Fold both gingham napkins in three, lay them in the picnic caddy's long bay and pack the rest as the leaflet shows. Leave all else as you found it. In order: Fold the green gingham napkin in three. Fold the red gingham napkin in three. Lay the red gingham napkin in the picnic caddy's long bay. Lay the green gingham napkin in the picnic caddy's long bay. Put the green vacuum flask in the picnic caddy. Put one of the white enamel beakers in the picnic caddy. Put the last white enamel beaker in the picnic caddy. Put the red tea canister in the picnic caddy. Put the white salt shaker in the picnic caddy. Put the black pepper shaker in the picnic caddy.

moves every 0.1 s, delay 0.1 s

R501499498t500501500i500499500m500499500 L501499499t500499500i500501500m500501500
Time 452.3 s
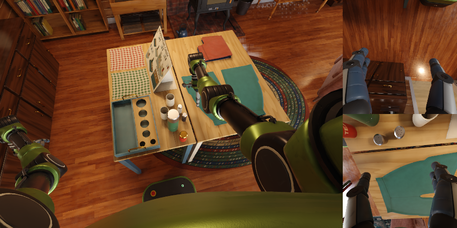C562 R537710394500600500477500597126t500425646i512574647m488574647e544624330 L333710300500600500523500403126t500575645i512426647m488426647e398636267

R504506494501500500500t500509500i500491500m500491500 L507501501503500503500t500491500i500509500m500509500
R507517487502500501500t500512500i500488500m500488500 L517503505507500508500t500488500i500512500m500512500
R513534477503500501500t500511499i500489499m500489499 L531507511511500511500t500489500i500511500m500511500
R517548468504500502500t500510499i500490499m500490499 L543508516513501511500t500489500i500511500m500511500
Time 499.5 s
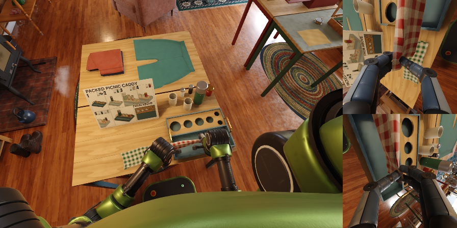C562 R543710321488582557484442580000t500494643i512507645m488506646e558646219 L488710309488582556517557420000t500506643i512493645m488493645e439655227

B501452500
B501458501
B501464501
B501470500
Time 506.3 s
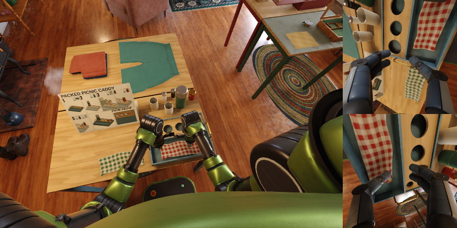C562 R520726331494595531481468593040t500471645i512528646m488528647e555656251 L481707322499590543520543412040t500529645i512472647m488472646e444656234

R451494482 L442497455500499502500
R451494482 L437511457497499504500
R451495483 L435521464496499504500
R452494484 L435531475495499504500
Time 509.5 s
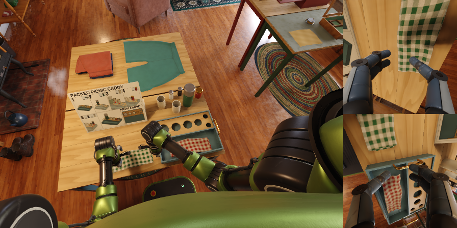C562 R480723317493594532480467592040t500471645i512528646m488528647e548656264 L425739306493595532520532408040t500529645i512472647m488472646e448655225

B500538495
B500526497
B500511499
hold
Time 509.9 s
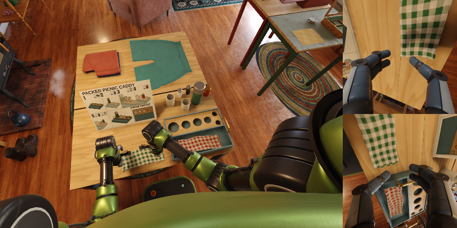C562 R482723318493594532480467592040t500471645i512528646m488528647e552656264 L427739307494595532520532407040t500529645i512472647m488472646e450655225

hold
hold
hold
hold
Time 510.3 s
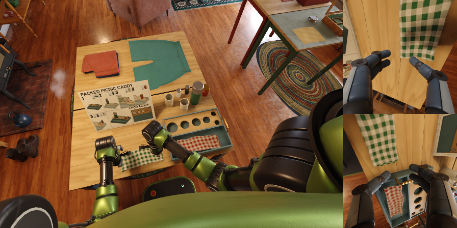C562 R479723317492594532480467592040t500471645i512528646m488528647e547656263 L424738306493595531520532407040t500529645i512472647m488472646e446655225

hold
hold
hold
hold
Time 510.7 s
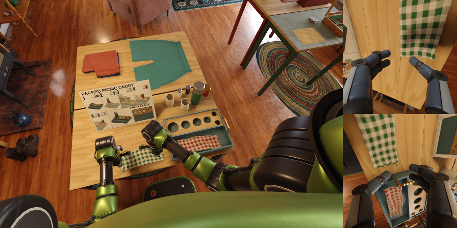C562 R480723317493594532480467592040t500471645i512528646m488528647e549656263 L425739306493595532520532407040t500529645i512472647m488472646e448655225

R501511502497500500500 L500504500497500500500
R499523505494500499500 L498509501494500499500
R498537508490500498500 L497515501491500498500
R497546510488500497500 L497519502488500497500
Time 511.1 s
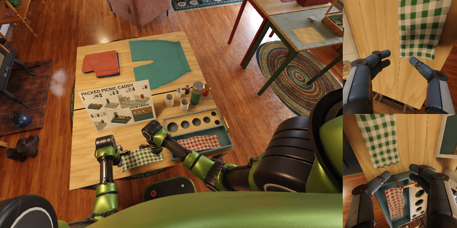C562 R479730319494596527480472594040t500471645i512528646m488528647e545656266 L424741306494596527520527406040t500529645i512472647m488472646e446656229

R497552511486500497500 L497522502486500497500
R497552511486500497500 L497523502486500497500
R498547509486500497500 L498523502486500497500
R499539506488500498500 L500522502488500497500
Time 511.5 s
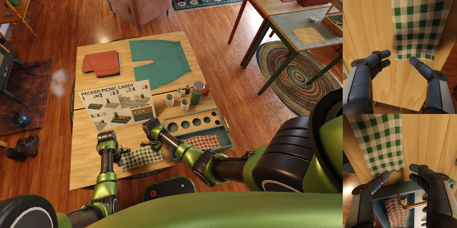C562 R478746322497599512479488597040t500471645i512528646m488528647e533652278 L423749306497599512521512403040t500529645i512472647m488472646e443656241

R500530503489500498500 L500520501489500498500
R502522500491500498500 L501517500491500498500
R502513499 L501511499
hold
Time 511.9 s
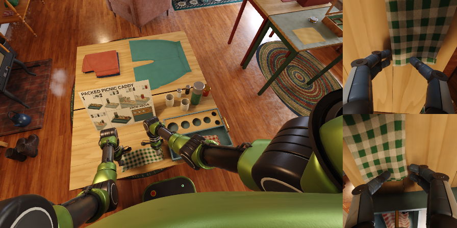C562 R478755322500600501479499598040t500471645i512528646m488528647e523646289 L424755306500600501521501402040t500529645i512472647m488472646e440654251

hold
hold
hold
Rt500499501
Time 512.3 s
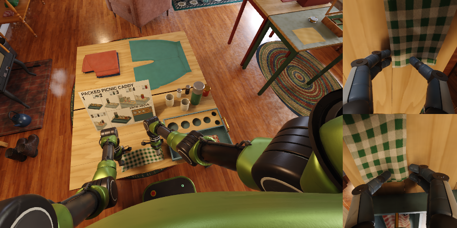C562 R478755322500600500479500598039t500472645i512528646m488528647e522645291 L423755307500600500521500402040t500529645i512472647m488472646e440654253

Rt500503501i500496500m500496500 Lt500497500i500504500m500504500
R502501497t500504500m500495500 L501500497t500496500i500505500
R502501495t500505500i500495500m500495500 L501500495500500500500t500496500i500505500m500504500
R502501493t500505500i500496500m500495500 L502501494t500496500i500505500m500504500
R502501493t500504500i500496500m500495500 L502501493t500496500i500505500m500504500
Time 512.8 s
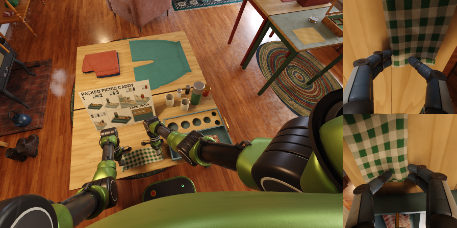C562 R478755322500600500479500598031t500475645i512524646m488523647e522646290 L424755306500600500521500402032t500525645i512477647m488476646e440654252

R502501493t500504500i500496500m500495500 L502501494t500496500i500505500m500504500
Rt500504500i500496500m500495500 L501500494t500497501i500505500m500504500
R501500496t500503501i500496500m500495500 L501500496t500497501i500505500m500504500
R501500497t500503501i500496500m500495500 Lt500497501i500505500m500504500
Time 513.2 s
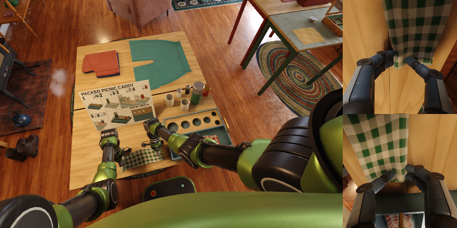C562 R479755320500600500479500598020t500481645i512519646m488517647e524647288 L424755304500600500521500402021t500519645i512483647m488481646e440655250

Rt500504501i500496500m500495500 Lt500496500i500505500m500504500
Rt500504500i500496500m500495500 Lt500496500i500505500m500504500
Rt500505500i500496500m500496500 Lt500496500i500504500m500504500
Rt500505500i500495500 Lt500496500m500504500
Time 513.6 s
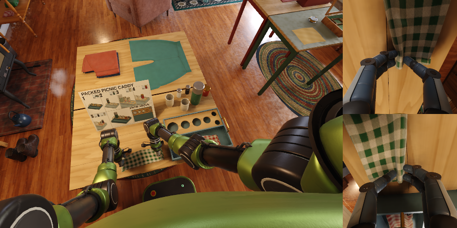C562 R479755320500600500479500598010t500485645i512514646m488512647e524647288 L424755304500600500521500402011t500515645i512488647m488485646e440655250

Rt500501500i500499500 Lm500504501
Rt500508496i500493497m500492497 Lt500496499i500504499m500503499
Rt500516492i500487495m500485494 Lt500488494i500512495m500510495
Rt500517491i500487494m500485493 Lt500480490i500518492m500516493
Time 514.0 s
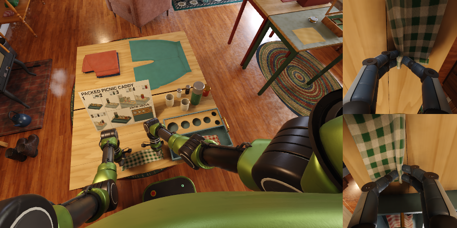C562 R479755320500600500479500598000t500491643i512509645m488507646e524647288 L424755304500600500521500402004t500511644i512491646m488490646e440655250

Rt500513494i500490496m500489495 Lt500485492i500514493m500511495
Rt500511495i500492496 Lt500489495i500512495m500508497
Rt500510496i500493497m500490496 Li500511495m500507497
Lt500490495
R501499499 L500498499
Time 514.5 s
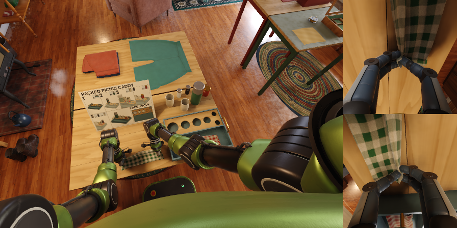C562 R479755320500600501479499598000t500493643i512508645m488506646e524647288 L424755304500600500521500402000t500507643i512494645m488493644e440655250

R501498499 Lt500490496i500510496
R501497499501500500500 L501497499501500501500
R501491496505500501500 L501491497506500502500t500491496m500506498
R501483493511500503500 L502482494511501503500t500490496
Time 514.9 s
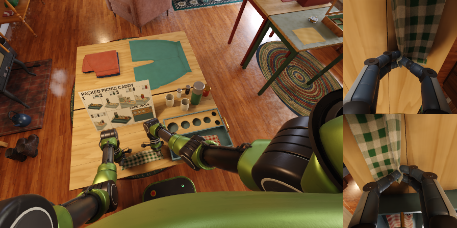C562 R479754319500600502479498598000t500493643i512508645m488506646e526648286 L424754304499600502521502402000t500507643i512494646m488493645e441655248

R503473489516500504500 L502473490516501503500m500507497
R504465486520500505500 L503465486520500504500
R505459484522500505500 L504459484522500505500i500511495
R506457483522500505500 L504457483522500505500t500490495
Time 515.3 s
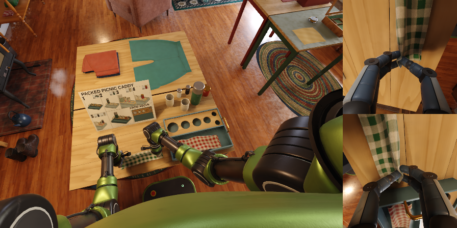C562 R479745316495598521479478595000t500494643i512508645m488507646e540655270 L424745301496598521520521404000t500507643i512494646m488493645e446656229

R505459485520500505500 L503459484520500505500
R505466487517500504500 L502466487517500504500
R503477492 L501477492
L501488496506500501500
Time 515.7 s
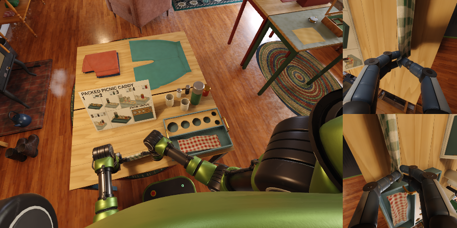C562 R480733313491591540481459589000t500494643i512508645m488507646e552656261 L425733298491592539519540410000t500506643i512493646m488493645e452653212

Ri500492497
hold
hold
hold
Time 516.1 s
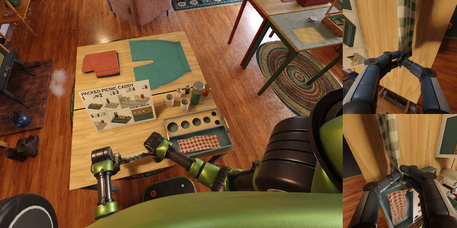C562 R480732313491591541481458589000t500494643i512508645m488507646e553656260 L425732297491591541519542411000t500506643i512493646m488493645e452652210

hold
hold
hold
hold
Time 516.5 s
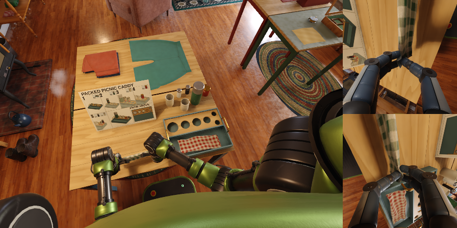C562 R480732313491591541481458589000t500494643i512508645m488507646e553656260 L425732297491591541519542411000t500506643i512493646m488493645e452652210

hold
hold
R502498499501500500500 L500498499501500500500
R505489500503500501500 L504488499503500501500
R509477500506500501500 L508477499506499501500
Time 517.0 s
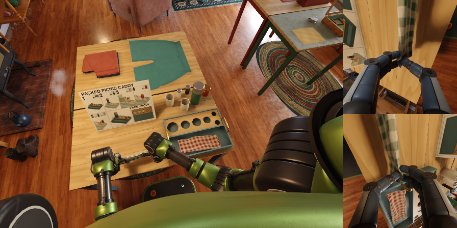C562 R481731313490590542481457588000t500494643i512508645m488507646e554656259 L425731297491590542519543412000t500506643i512493646m488493645e453652209

R516464501509500502500 L516464500508499502500
R524455502511500502500 L524455501510499502500
R534453503511500502500 L535453503510499503500
R544457505510500502500 L545457505510499502500
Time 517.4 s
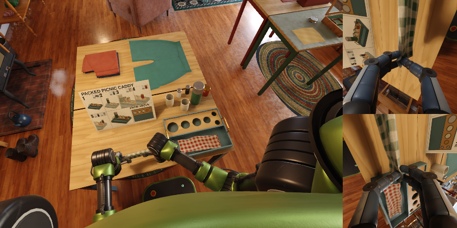C562 R487719314488585551482448583000t500494643i512508645m488507646e562655254 L432719298488586550519551416000t500506643i512493646m488493645e451650201

R554469507507500501500 L554468508508499501500
R561480509505500500500 L560479511
R565490510503500500500 L564489512
R567495510 L567495513
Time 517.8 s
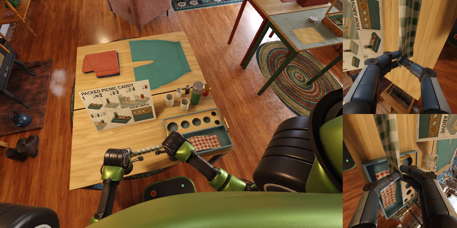C562 R505711317487582556482443580000t500494643i512508645m488507646e572652242 L449711302486582556519557420000t500506643i512493646m488493645e438649200

R569498509 L569497514
R570500509 L570498514
R568500508 L569498514
R564499508 L565498513
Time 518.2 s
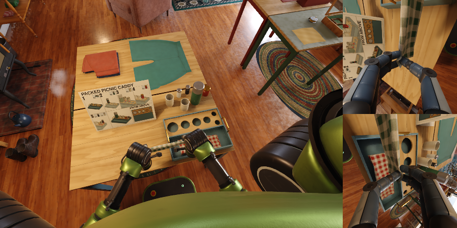C562 R527710320486582556482442580000t500494643i512508645m488507646e569648226 L471710307486582556519558420000t500506643i512494646m488493645e433653214

R553499506 L555499511
R541499505 L542499508
R525499503 L526500505
hold
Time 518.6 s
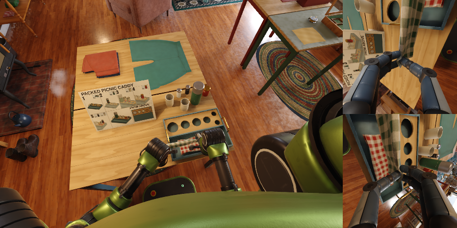C562 R541710322486582556482442580000t500494643i512508645m488507646e558646219 L486710310487582556519558420000t500506643i512494646m488493645e436655225

hold
hold
L501499499
hold
R500500500
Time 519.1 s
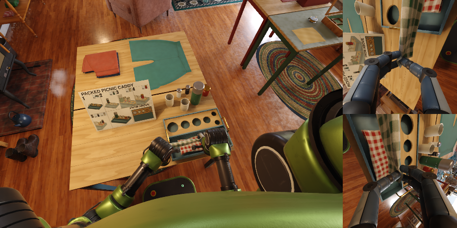C562 R542710322487582556482442580000t500494643i512507645m488507646e557646219 L487710310487582556519557420000t500506643i512494646m488493645e437655226

hold
B500499500
B500491500
B500477500
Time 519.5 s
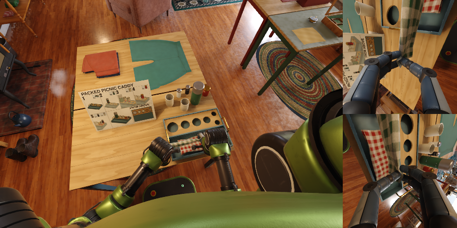C562 R543710322487582556482442580000t500494643i512507645m488507646e558646220 L487710310487582556519557420000t500506643i512494646m488493645e438655226

B501464500
B501454500
B501449500
L503500501500500501500 B501450500
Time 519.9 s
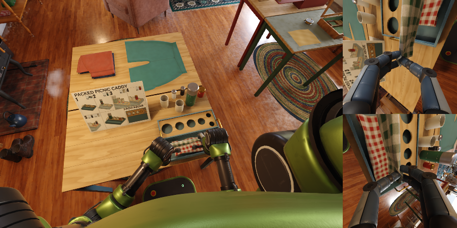C562 R544710322487582556482442580000t500494643i512507645m488507646e561646221 L489710310487582556519557420000t500506643i512494646m488493645e442655227

L498500499 B501458500
B500469500
B500483499
hold
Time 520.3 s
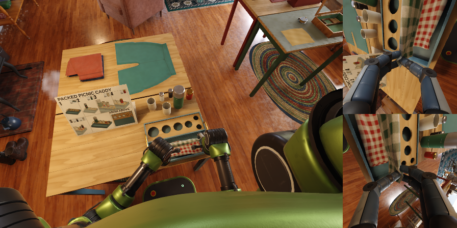C562 R540711322487582556483442580000t500494643i512507645m488507646e555646219 L485710309486582556518557420000t500506643i512494646m488493645e434655224

hold
hold
hold
hold
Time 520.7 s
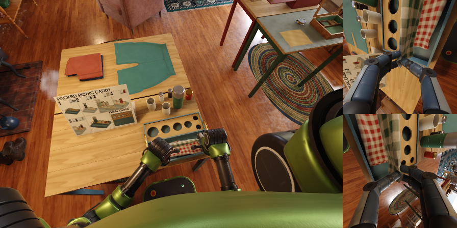C562 R543710322487582556482442580000t500494643i512507645m488507646e558646220 L488710310487582556519557420000t500506643i512494646m488493645e439655226

hold
hold
hold
hold
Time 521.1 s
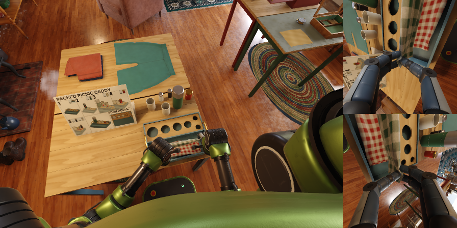C562 R542710322487582556482442580000t500494643i512507645m488507646e556646219 L487710310487582556518557420000t500506643i512494646m488493645e436655225

R500509492497500499500 L500510493497500499500
R503519486493500498500 L502522486494500498500
R505531479490500498500 L505534479490500498500
R506538475488500497500 L506542475487500497500
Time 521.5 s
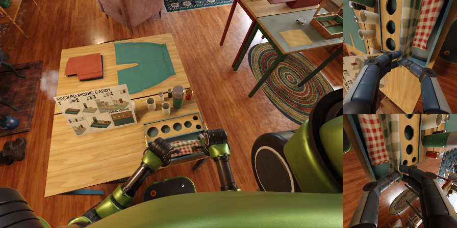C562 R543714320488584553482446582000t500494643i512507645m488507646e557647220 L488714308488584553519554418000t500506643i512494646m488493645e437655226

R506543474486499497500 L506546473486500497500
R506545476485499496500 L505548475485500496500
R503545488485499496500 L501545487485500496500
R500542503485500497500 L498541502486500496500
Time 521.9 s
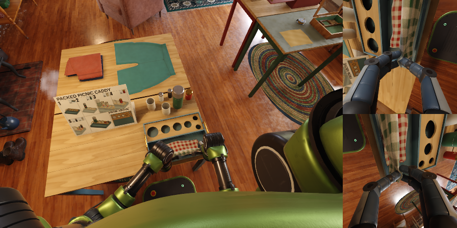C562 R545728312491591540479459589000t500494643i512507645m488507646e556648224 L489729299491591539521540411000t500506643i512494646m488493645e438656228

R496535519487500497500 L495534518487500497500
R494528529488500497500 L493528528489500497500
R493523532490500498500 L492523532490500498500
R493521531491500498500 L492521530491500498500
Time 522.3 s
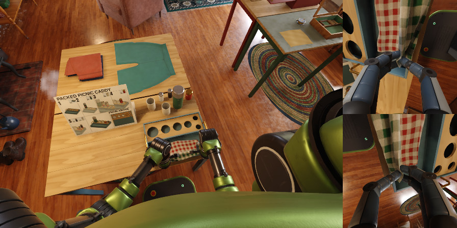C562 R544739317494596526478473594000t500494643i512507645m488506646e555654240 L488740304494596526522527406000t500506643i512494646m488493645e446656237

R493519526491500498500 L493519526492500498500
R494518523492500498500 L494517521492500498500
R495516519493500498500 L495516518493500498500
R496515517494500499500 L495514515493500499500
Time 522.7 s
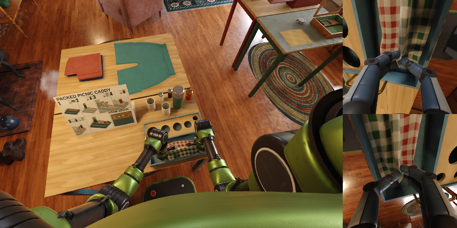C562 R542746325496598517478483596000t500494643i512507645m488506646e553656255 L486746312496599517522517404000t500506643i512494646m488493645e451655249

R498510512495500499500 L496509511
hold
L499501501
hold
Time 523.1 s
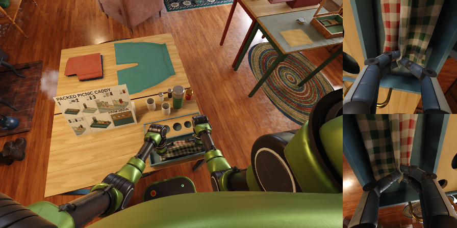C562 R541749328497599512477488597000t500494643i512507645m488506646e551656261 L485749315497599512522512403000t500506643i512494646m488493645e453653254

hold
hold
R499499502501500500500 L498500503501500500500t500491496
R498499506503500501500t500504498i500497498m500496497 L498499507503500500500t500496498i500505498m500502499
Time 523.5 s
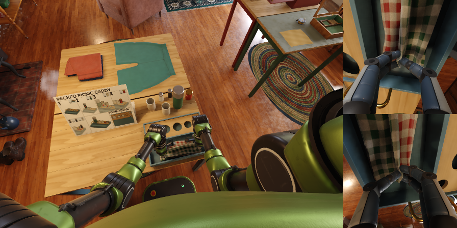C562 R541749329497599512477488597000t500494643i512507645m488506646e551656262 L485749316497599512522512403000t500506643i512494646m488493645e453653255

R497498511507500502500t500493501i500506501m500506500 L497498512507500501500t500507501i500494500m500494501
R496497514511500502500t500486502i500512501m500513500 L497497514510500502500t500514502i500487500m500487501
R496495514514500503500t500485502i500513501m500514501 L496496515513500503500t500515503i500486501m500487502
R496491514515500503500t500490502i500508501m500510501 L496492515514500503500
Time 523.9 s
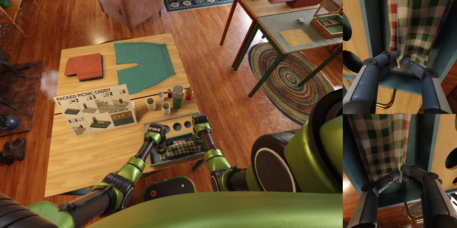C562 R540749332495598519478480595013t500485644i512515646m488514646e552656259 L484749319495598519522520404013t500516645i512486646m488485646e453654253

R496483512512500503500t500496501m500504501 L496484513513500503500t500504500m500497500
R497474511509500502500 L496474512510500502500i500499500m500499500
R498466509504500501500 L496466508505500501500
R499463506500500500500 L497462506500500500500
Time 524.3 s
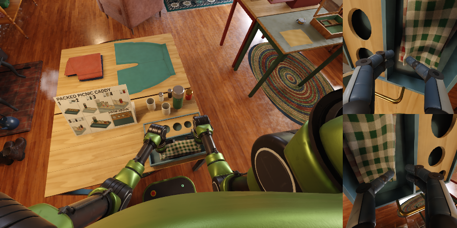C562 R539743337493595531479468592025t500478646i512520647m488521647e552656255 L483744325493595531521532408025t500522645i512480647m488480647e451655249

R499471503 L498471502
L499483501498500500500
hold
hold
